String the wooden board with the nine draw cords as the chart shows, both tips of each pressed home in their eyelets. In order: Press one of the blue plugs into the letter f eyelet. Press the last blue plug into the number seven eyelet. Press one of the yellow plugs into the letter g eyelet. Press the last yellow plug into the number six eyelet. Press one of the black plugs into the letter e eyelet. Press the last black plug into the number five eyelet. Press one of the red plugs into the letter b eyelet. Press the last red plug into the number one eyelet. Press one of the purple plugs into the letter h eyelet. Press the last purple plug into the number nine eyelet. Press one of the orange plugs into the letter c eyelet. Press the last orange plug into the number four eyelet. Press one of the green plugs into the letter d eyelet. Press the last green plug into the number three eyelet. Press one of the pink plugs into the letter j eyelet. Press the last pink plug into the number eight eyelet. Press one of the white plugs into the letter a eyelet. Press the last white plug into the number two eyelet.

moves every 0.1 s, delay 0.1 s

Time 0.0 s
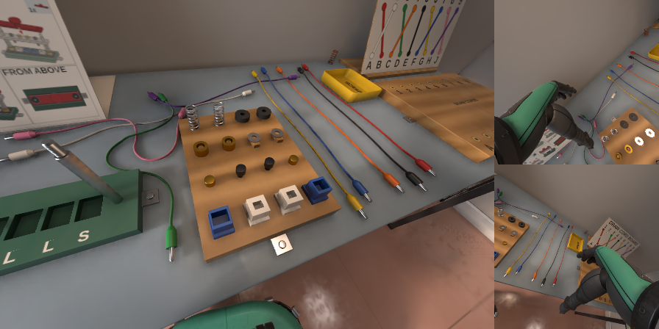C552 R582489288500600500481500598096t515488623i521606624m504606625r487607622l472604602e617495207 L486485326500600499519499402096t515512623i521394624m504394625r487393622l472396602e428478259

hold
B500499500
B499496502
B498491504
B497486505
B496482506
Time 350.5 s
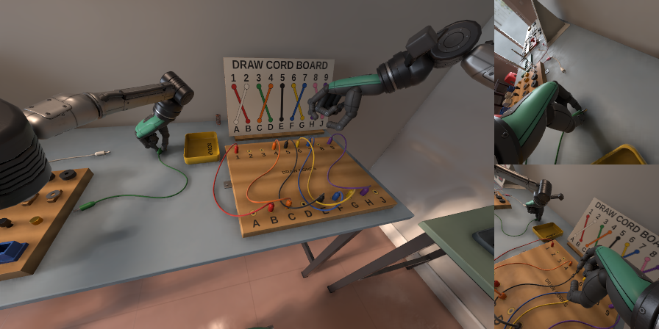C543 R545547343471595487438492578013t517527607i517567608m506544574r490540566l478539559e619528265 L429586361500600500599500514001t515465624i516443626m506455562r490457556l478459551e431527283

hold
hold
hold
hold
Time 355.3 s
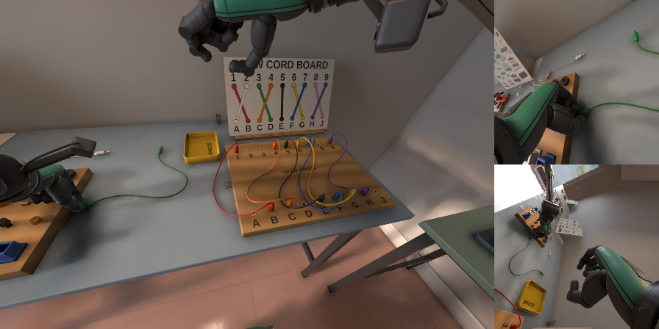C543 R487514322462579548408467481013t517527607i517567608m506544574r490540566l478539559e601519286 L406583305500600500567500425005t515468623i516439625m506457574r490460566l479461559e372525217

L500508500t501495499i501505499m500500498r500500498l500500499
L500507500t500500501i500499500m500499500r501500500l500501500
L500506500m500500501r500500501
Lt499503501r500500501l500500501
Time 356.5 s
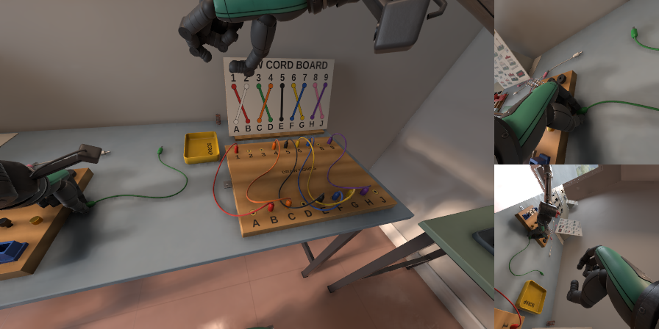C543 R487514322462579548408467480013t517527607i517567608m506544574r490540566l478539559e601519287 L406587305500600500567500425002t515466625i516441626m506457575r490460566l479461560e372525218

Lt501488496i501510497
Lm500500497r500500497l501499497
Lt501488496i501509497m500500497r500500497
Lm500500497r500500497l500500498
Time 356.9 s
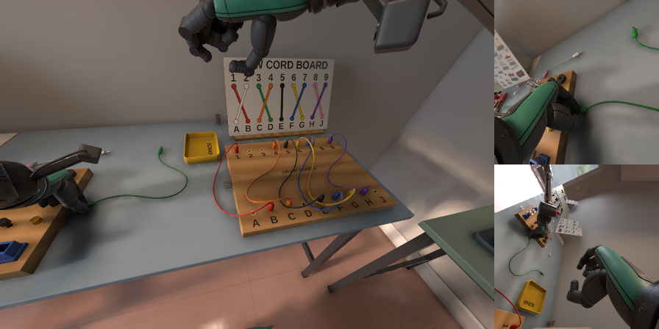C543 R487514322462579548408467480013t517527607i517567608m506544574r490540566l478539559e601519287 L406587305500600500567500425001t515465624i516442625m506456571r490460563l479460556e372525218

Lm500500497r500500497l500500498
hold
L499502500m500500497r500499497l500499498
L499499500
L500494500m500500497l500499498
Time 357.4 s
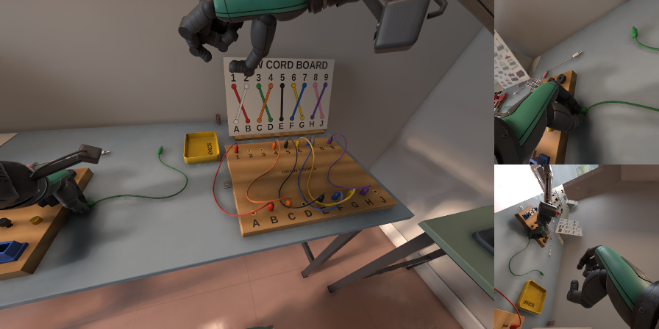C543 R487514322462579548408467480013t517527607i517567608m506544574r490540566l478539559e601519286 L406587305500600500567500425000t515465624i516442625m506456567r490459558l479460553e372525218

L503486501501502499500m500500497r499499498
L507479502503504497500
L515474505506509495500
L523471509508514492500m500499499r500498499l500499499
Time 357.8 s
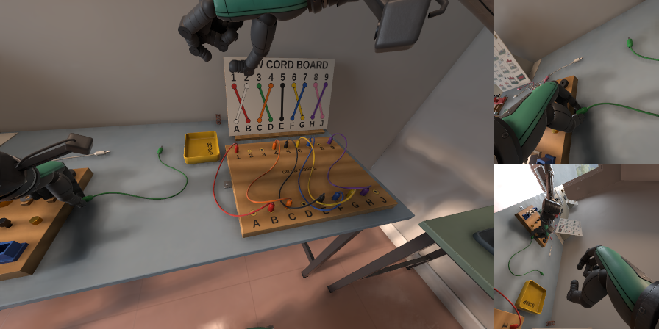C543 R487514322462579548408467480013t517527607i517567608m506544574r490540566l478539559e601519286 L409580306503600503563501423000t515465624i516442625m507456564r490459556l478459551e372525217

L530470513511518489500
L535470515513520487500
L537471516514522486500
L538471517515523486500
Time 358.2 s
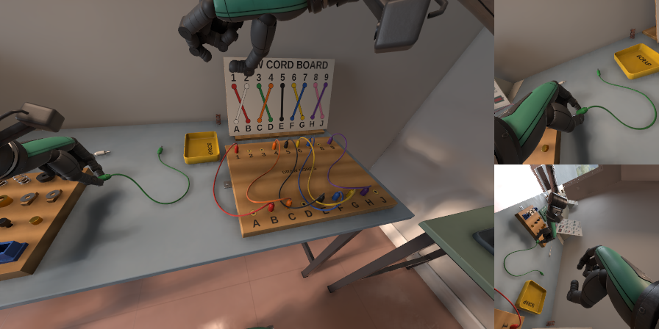C543 R487514322462579548408467480013t517527607i517567608m506544574r490540566l478539559e601519286 L423567313522596516540507409001t515465624i516442625m507455563r490457555l478458551e372526213

L537470517515522486500
L537471517515522486500
L538471518515523486500
L539472518514523486500e501492519
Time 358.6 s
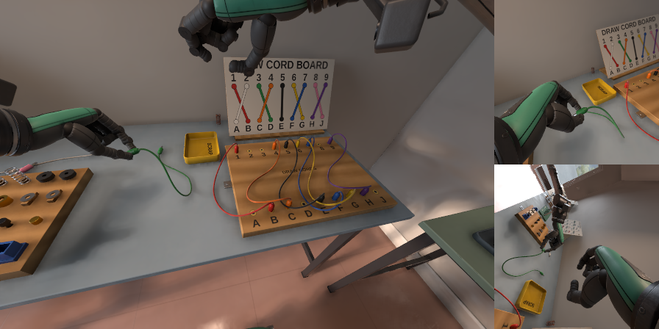C543 R487514322462579548408467480013t517527607i517567608m506544574r490540566l478539559e601519286 L440554321547585525511522403001t515465624i516442625m507455563r490457555l478458551e372525214

R499501502 L537472518514522486500e503492524
R498503504 L536473518514521486500e506500530
R496507507 L534474518514520486500e506513534
R495509511 L533475519513519487500
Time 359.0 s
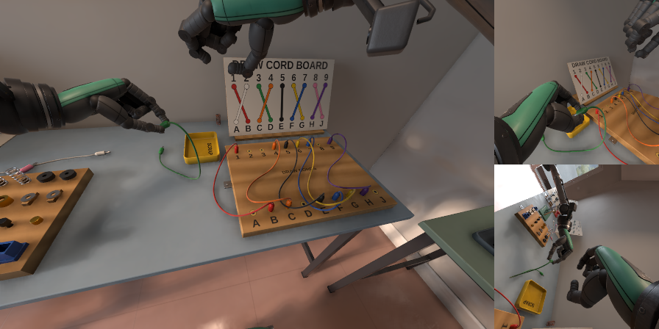C543 R487515323462579548408467481013t517527607i517567608m506544574r490540566l478539559e601519287 L457542329570569521486541410001t515465624i516442625m507455563r490457555l478458551e373523225

R493512515e494500504 L532476518513519487500
R491514518 L532476516513519487500e518543543
R492513516501500500500 L526480513510515489500e521543537
R494511513 L518487510507510492500e519534527
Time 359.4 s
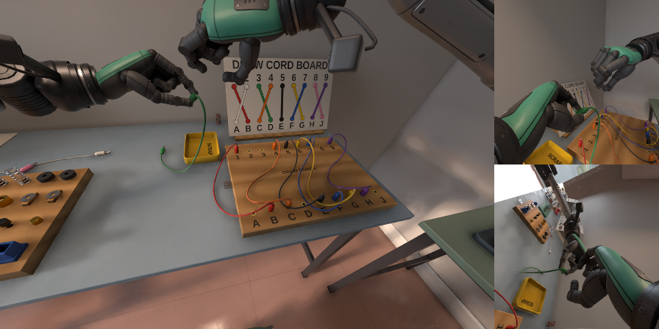C543 R483520330462579548408467481013t517527607i517567608m506544574r490540566l478539559e598520289 L472531335585552510472561426001t515465624i516442625m507455563r490457555l478458551e379535242

R496505507 L510491506504505495500e513520515
R498503502 Le505510506
hold
hold
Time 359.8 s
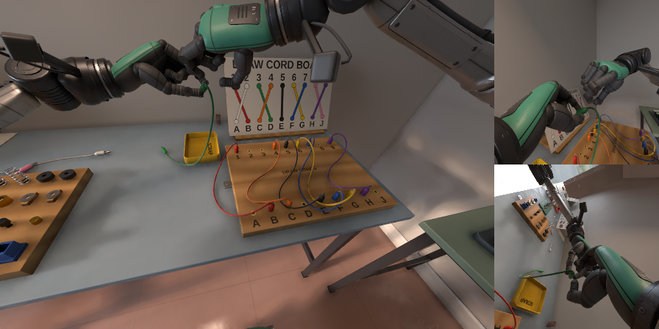C543 R482523333462579548408467480013t517527607i517567608m506544574r490540566l478539559e596521291 L476528338588547507470565431001t515465624i516442625m507455563r490457555l478458551e384545250

hold
hold
hold
hold
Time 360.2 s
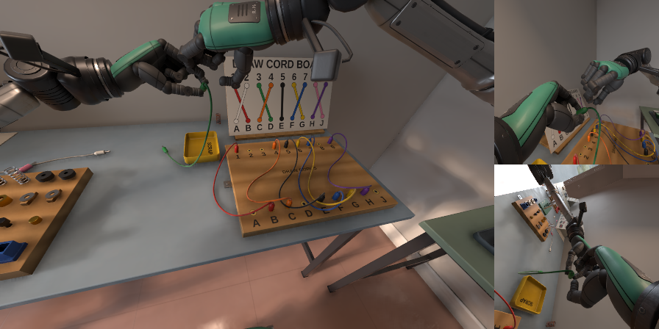C543 R482522333462579548408467480013t517527607i517567608m506544574r490540566l478539559e596521291 L476527337588547507470566430001t515465624i516442625m507455563r490457555l478458551e384545250

hold
hold
Lt503489497
hold
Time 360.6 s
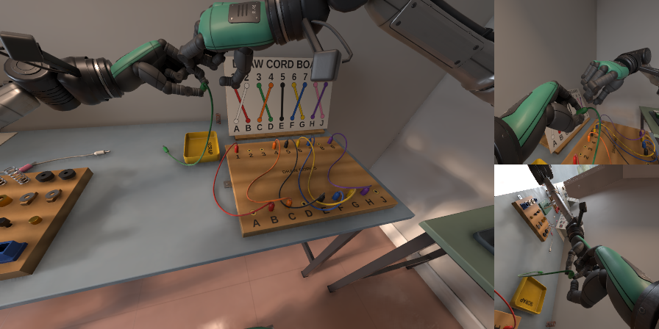C543 R482522333462579548408467480013t517527607i517567608m506544574r490540566l478539559e596521291 L476527337588547507470565430001t515465624i516442625m507455563r490457555l478458551e384545250

hold
hold
hold
hold
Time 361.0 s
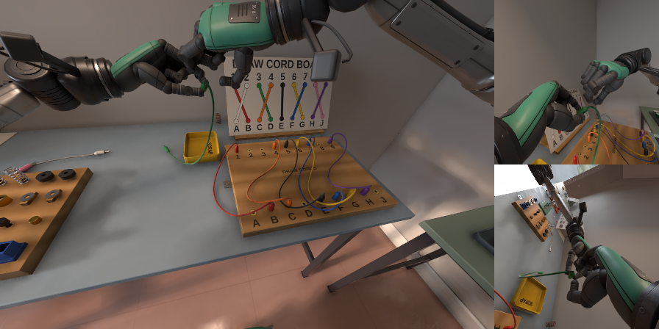C543 R482522333462579548408467480013t517527607i517567608m506544574r490540566l478539559e596521291 L476527337588547507470565430001t516464624i516442625m507455563r490457555l478458551e384545250

hold
Lt500489496
hold
hold
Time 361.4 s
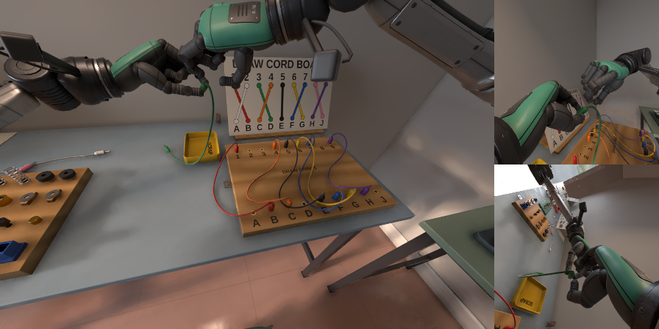C543 R482522333462579548408467480013t517527607i517567608m506544574r490540566l478539559e596521291 L476527337588547507470565430001t516464624i516442625m507455563r490457555l478458551e384545250

hold
hold
hold
hold
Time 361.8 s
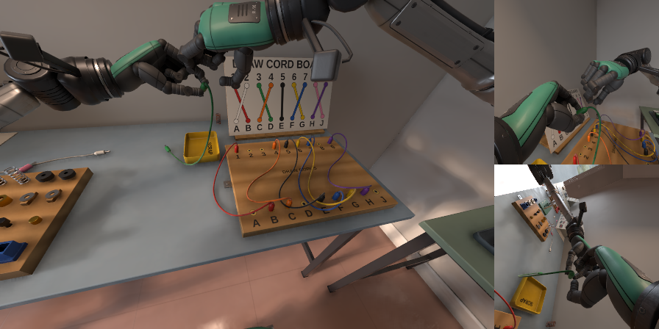C543 R482522333462579548408467480013t517527607i517567608m506544574r490540566l478539559e596521291 L476527337588547507470565430001t515464624i516442625m507455563r490457555l478458551e384545250

hold
hold
hold
hold
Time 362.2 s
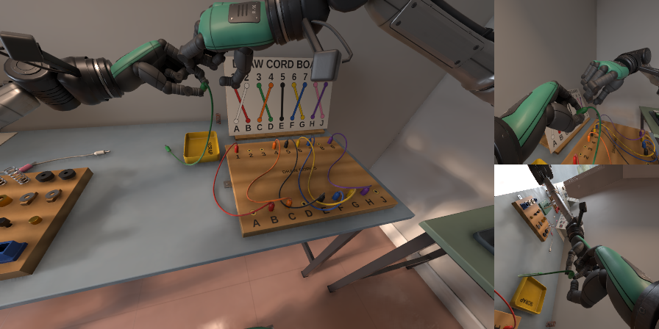C543 R482522333462579548408467480013t517527607i517567608m506544574r490540566l478539559e596521291 L476527337588547507470565430001t515464624i516442625m507455563r490457555l478458551e384545250

hold
hold
hold
hold
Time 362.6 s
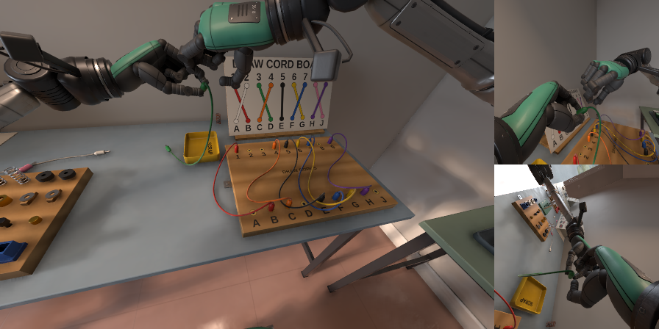C543 R482522333462579548408467480013t517527607i517567608m506544574r490540566l478539559e596521291 L476527337588547507470565430001t515464624i516442625m507455563r490457555l478458551e384545250

R497502502
R494504504500501501500
R491506505499502502500
R490507506499504504500
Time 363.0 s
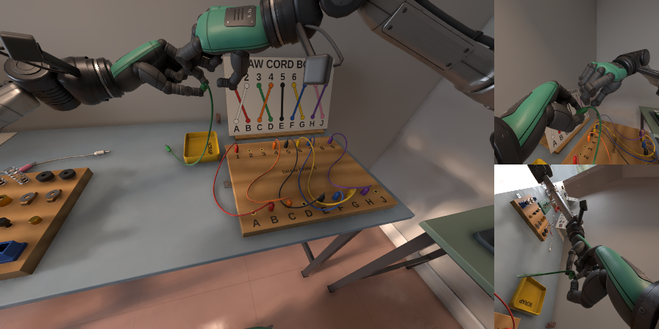C543 R480524334461579548408466481013t517527607i517567608m506544574r490540566l478539559e595521291 L476527337588547507470565430001t515464624i516442625m507455563r490457555l478458551e384545250

R492508506498505506500
R495507505497506508500
R497505504496506507500
R498503502497505506500 Lt501490497i502511496
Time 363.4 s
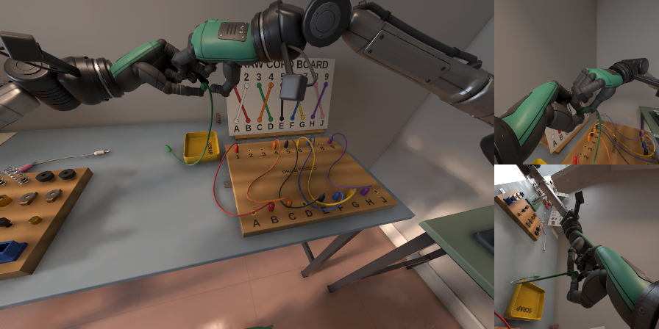C543 R477527337458577548410457490013t517527607i517567608m506544574r490540566l478539559e595523292 L476527337588547507470565430001t515464624i516442625m507455563r490457555l478458551e384545250

hold
hold
hold
Rt500502500i500497500
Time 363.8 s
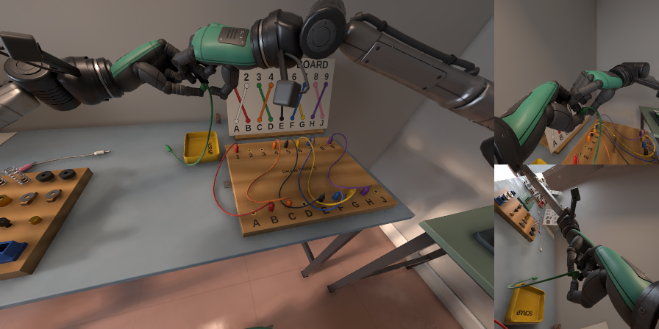C543 R476527337456576548412453494013t517527607i517567608m506544574r490540566l478539559e596524292 L476527337588547507470565430001t515465624i516442625m507455563r490457555l478458551e384545250

Rt500505500i501494500
hold
Ri501494500
Ri500494500
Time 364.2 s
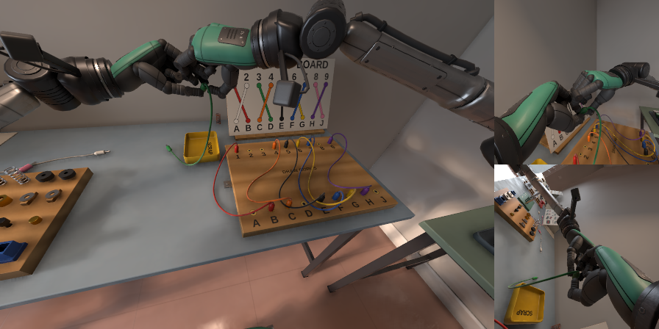C543 R476527337457576548412453494007t517531607i518562608m506544574r490540566l478539559e596524292 L476527337588547507470565430001t515465624i516442625m507455563r490457555l478458551e384545250

Rt500496499i500494499
Ri501494499
Ri501494500
Rt500502500i500498499
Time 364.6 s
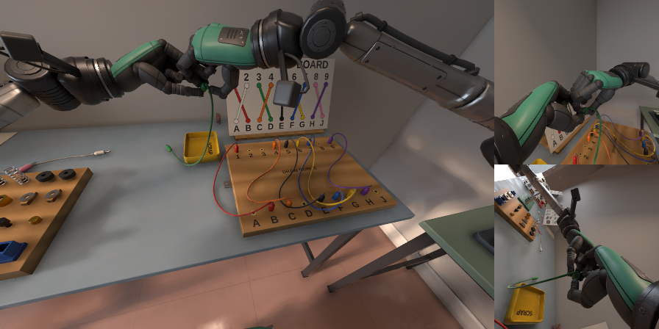C543 R476527337456576548412453494007t517528606i519556608m506544574r490540566l478539559e596524292 L476528337588547507470565430001t515465624i516442625m507455563r490457555l478458551e384545250

Rt501506499i501496497m500500498r500501498l500500499
Rt501509497i501493495m501500497r500500497l501500497
Rt501508497i502492495r500500497
Rt500509497i502489494m500500497r500500497l501501497
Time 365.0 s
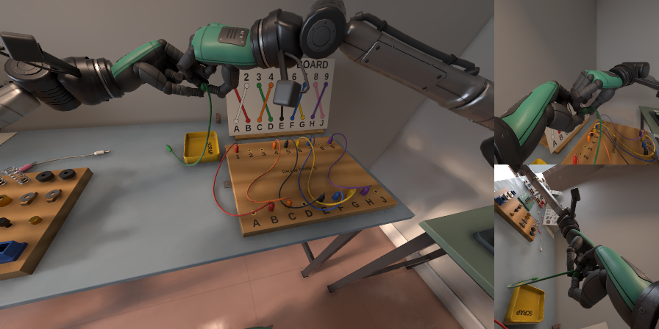C543 R476527337457576548412454494002t518533606i519556608m506544571r490540563l479539557e596524292 L476528337588547507470565430001t515465624i516443625m507455563r490457555l478458551e384545250

Rm500500497r500500497
Rm500500497r500500497l500500498
Rm500500497r500500497l500500498
hold
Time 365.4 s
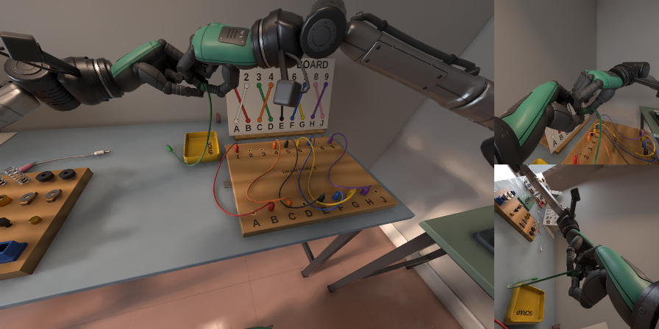C543 R476527337456576548412453494001t518533607i520556609m506544568r490540560l479540554e596524292 L476528337588547507470565430001t515465624i516443625m507455563r490457555l478458551e384545250

Rm500500497r500501498l500501498 Lt502488497i501509497
hold
Rm500500497r500501498l500501498 Lt501492498i501506498
Lt500498499i500501499
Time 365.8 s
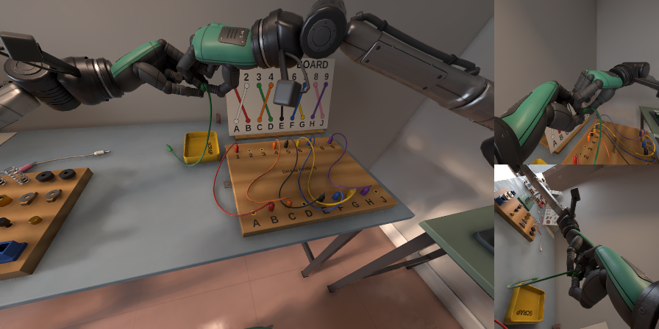C543 R476527337457576548412453494001t517534607i520556609m506544565r490541558l478541552e596524292 L476528337588547507470565430001t515465625i516443625m507455563r490457555l478458551e384545250

Lt500501500i500499500
Rt501507496m500501499r499502499 Lt500501500i500499500
Lt500502500i500498500
Li500497500
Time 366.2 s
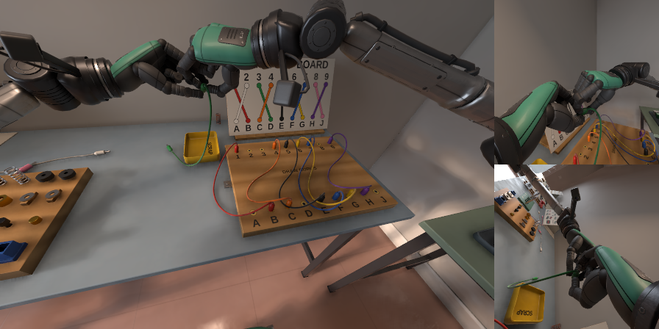C543 R476527337457576548412454494001t518534607i520556609m506545563r490542556l478541551e596524292 L476527337588547507470565430004t515468625i516441625m507455563r490457555l478458551e384545250

Lt501505499i500495500m500500502r500501502l500501501
Li499495501m500503504r500504503l501503503
Lt500503500m500500505r500501505l500502504
Li499498500m500500504r500501504l500500505
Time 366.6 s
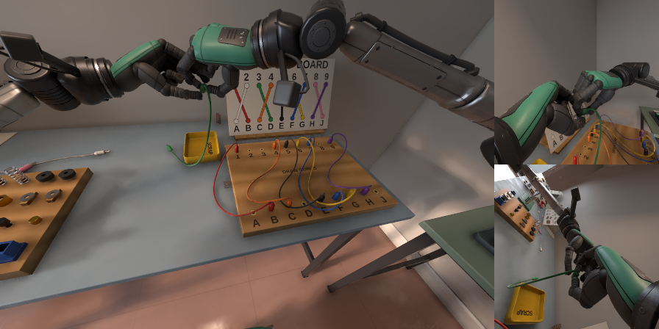C543 R476527337457576548412454494002t518534607i520556609m506545562r490543556l478541551e596524292 L476527337588547507470565430010t515472624i516436625m507457566r490460558l478460553e384545250

Lm499498505r500499505l501501505
Lm499500506r500501505l501501504
Lm500501504
L500500500m500501503r500500502l500500501
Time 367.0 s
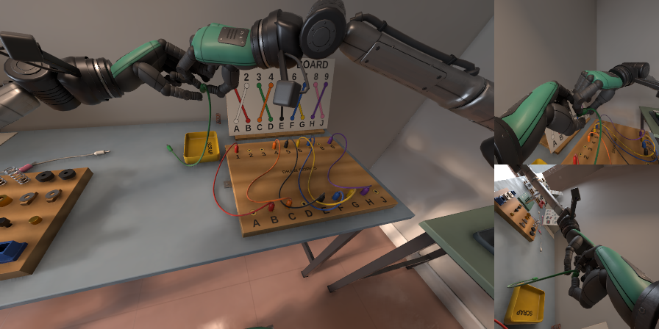C543 R476527337457576548412454494002t518533607i520556609m506545562r490543556l478541551e596524292 L476527337588547507470565430012t515473624i515434625m506456572r490460565l479461559e384545250

L499502503r500500501
L496506508e506511505
L492509513
L488511515
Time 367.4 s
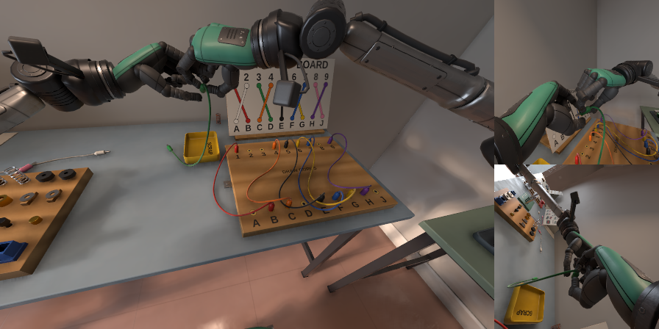C543 R476527337457576548412453494002t518533607i520556609m506545562r490543556l478541551e595524292 L474529340588547506470565430012t515473624i515434625m506457574r490460566l478461559e385547251

L485508514e508512505
L484503510e506509503
L487499505e502502501
L494498501e500499500
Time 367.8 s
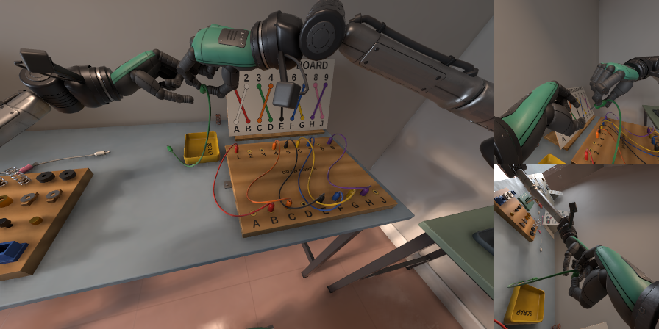C543 R476528337457576548412454494002t518533607i520556609m506545562r490543556l478541551e596524292 L468532345588547507470565430012t515473624i515434625m506457574r490460566l478461559e388552253

hold
hold
L495497499
R501500499 L489495499
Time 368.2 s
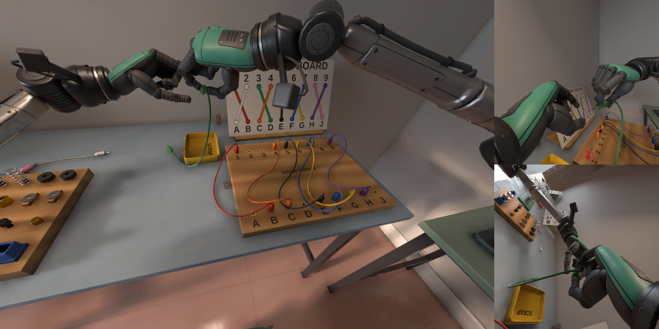C543 R476528337457576548412453494002t518533607i520556609m506545562r490543556l478541551e595524292 L467532345588547506470565430012t515473624i515434625m506457574r490460566l478461559e388552253

R503500497497501499500 L483495501500500503500
R506500495493503498500 L480498503500500507500
R512500492488505497500 L478505506499500513500
R517501489483506496500 L480514509498499518500
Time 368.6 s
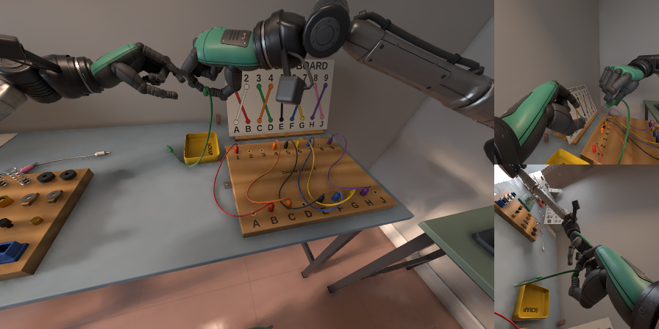C543 R478528336460580544411455500002t518533607i520556609m506545562r490543556l478541551e596523291 L459532346584553507466563430012t515473624i515434625m506457574r490460566l478461559e387549252

R521502487480508495500 L483522513498498523500
R522502487478508494500e506490493 L486529516497498526500e503476511
R523503486477508493500 L487531517497498527500
R524503486477509493500 L487531516498498527500
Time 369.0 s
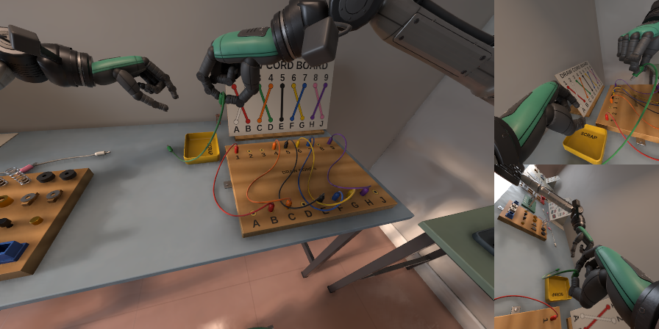C543 R488530329470593521409466522002t518533607i520556609m506545562r490543556l478541551e599520288 L451543352561579505448545427012t515473624i515434625m506457574r490460566l478461559e387541255

R523503486476509493500t502507496 L488531516498498527500
R523503487477508493500 L487531516497498527500
R521504488479507494500 L488531516497498526500
R519504489481507495500 L490531514498499524500
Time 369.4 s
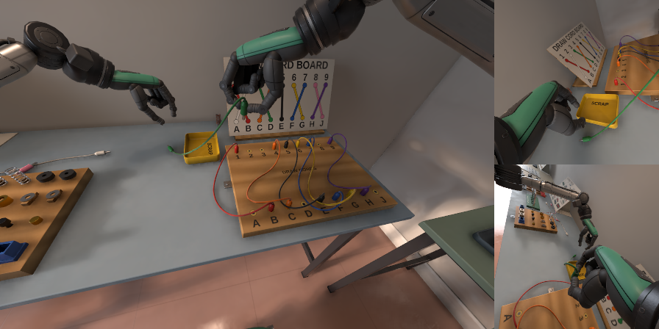C543 R499532322481598491411486542002t519533607i520556609m506545562r490543556l478541551e601519286 L444558359526597502437518425012t515473624i515434625m506457574r490460566l478461559e392534262

R514502491486505496500 L492529511499499519500
R509501494491503497500 L495524507500499513500
R504500497495501498500 L497517503500499507500e503498503
L499511501
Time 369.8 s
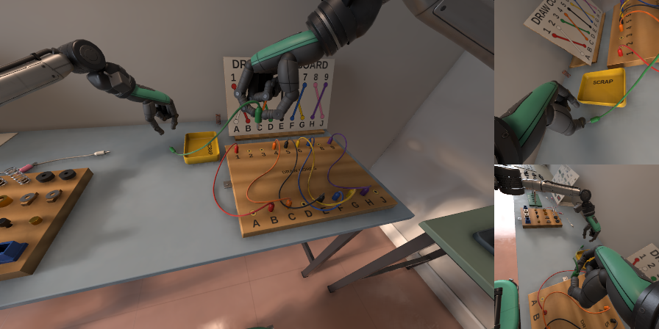C543 R504533318484595474413499550002t519533607i520556609m506545562r490543556l478541551e603519285 L439570363501600500436501424012t515473624i515434625m506457574r490460566l478461559e397532267

hold
hold
L500500500
L500500500
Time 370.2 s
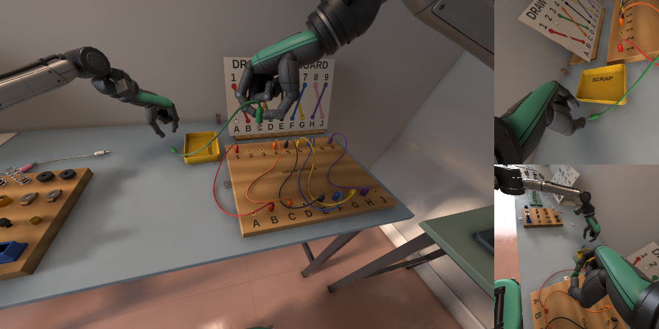C543 R504533318485595473413500550002t519533607i520556609m506545562r490543556l478541551e603519285 L439571363500600500436500423012t515473624i515434625m506457574r490460566l478461559e397532267

hold
hold
hold
hold
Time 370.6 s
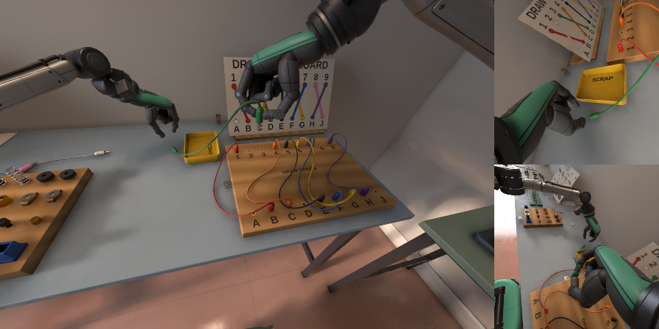C543 R504533318485595473413500550002t519533607i520556609m506545562r490543556l478541551e603519285 L439572363500600500436500423012t515473624i515434625m506457574r490460566l478461559e398532267

hold
hold
hold
hold
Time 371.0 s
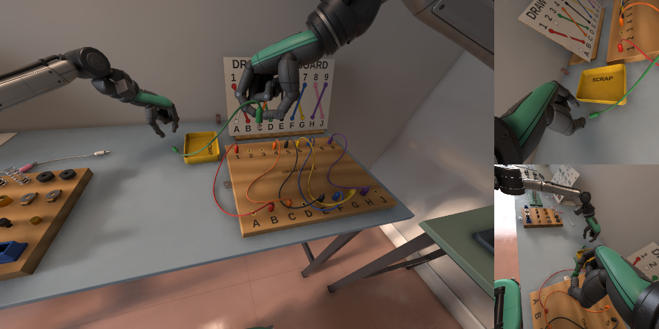C543 R504533318485595473413500550002t519533607i520556609m506545562r490543556l478541551e603519285 L439572363500600500436500423012t515473624i515434625m506457574r490460566l478461559e398532267

hold
hold
hold
hold
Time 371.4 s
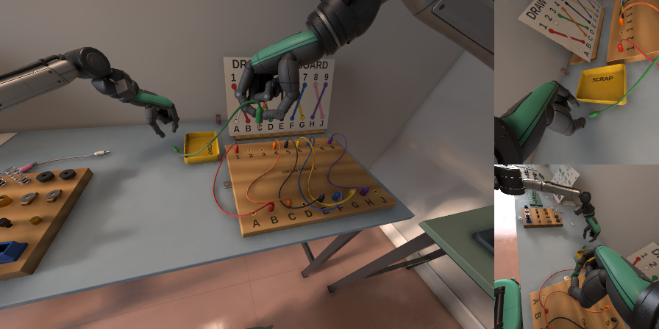C543 R504533318485595473413500550002t519533607i520556609m506545562r490543556l478541551e603519285 L439572363500600500436500423012t515473624i515434625m506457574r490460566l478461559e397532267

hold
hold
hold
hold
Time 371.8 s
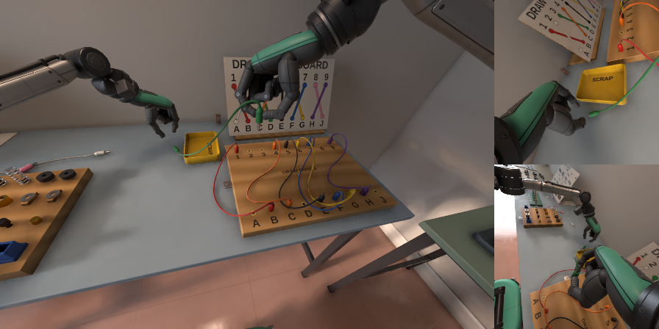C543 R504533318485595473413500550002t519533607i520556609m506545562r490543556l478541551e603519285 L439572363500600500436500423012t515473624i515434625m506457574r490460566l478461559e397532267

hold
hold
hold
hold
